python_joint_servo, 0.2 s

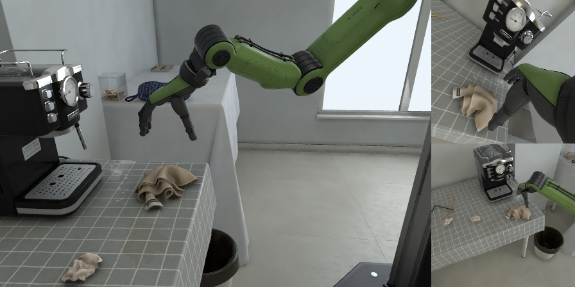R joints 25 32 87 -88 44, 564 -456 888, -2 -6 -100, 61 -79 4, 96, tips 15 -12 123, 21 106 124, 4 106 125, -13 107 122. Torso joints 697. Camera 910 152 1157, -57 -72 -40, -78 63 -2
arm.servo_j([0.443, 0.552, 1.522, -1.530, 0.763])
arm.gripper.move(0.096)
arm.move_thumb(0.015, -0.012, 0.123)
arm.move_index(0.021, 0.106, 0.124)
arm.move_middle(0.004, 0.106, 0.125)
arm.move_ring(-0.013, 0.107, 0.122)
torso.move(0.697)

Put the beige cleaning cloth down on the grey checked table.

finish()
